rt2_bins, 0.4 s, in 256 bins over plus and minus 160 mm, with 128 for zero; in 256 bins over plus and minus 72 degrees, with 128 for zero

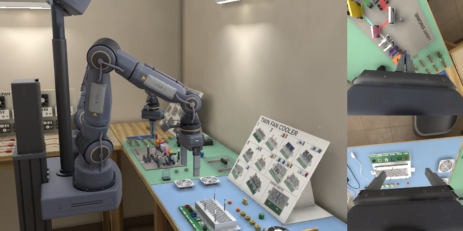R 360 -369 161, 0 0 -100, 0 100 0, 110. L 422 347 100, 0 1 -100, -74 67 0, 4. Base. Camera -68 -1518 605, 30 93 -21, 95 -31 0

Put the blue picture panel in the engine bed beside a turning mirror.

0 128 128 128 128 128 128 0 116 40 128 127 127 83 255 128 128 128
